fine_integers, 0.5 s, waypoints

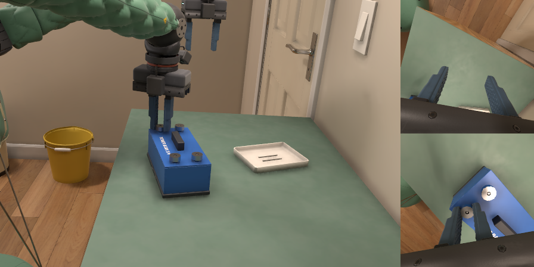R 611 -266 84, 0 0 -100, 93 -36 0, 19. L 716 19 203, -1 0 -100, 98 20 -1, 60. Camera 599 -1126 416, 11 92 -38, 99 -9 7
61104,-26576,8415,-25906,-17755,-66,1872,71586,1934,20278,-19874,-24265,40,6015

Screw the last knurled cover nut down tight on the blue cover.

61146,-26538,8374,-31336,-2047,-48,1297,71609,1929,20284,-19874,-24265,42,6015
